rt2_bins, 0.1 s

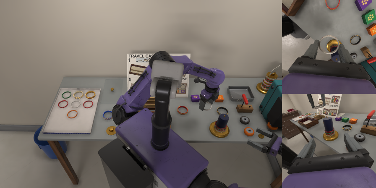R 583 -179 877, -8 97 -21, 100 8 0, 94. L 515 99 945, 0 1 -100, 100 -6 -1, 66. Base. Camera -271 -296 1858, 44 55 -71, 76 -65 -2

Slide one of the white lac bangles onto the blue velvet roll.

0 128 128 128 128 128 128 0 136 111 129 128 128 120 80 128 128 128
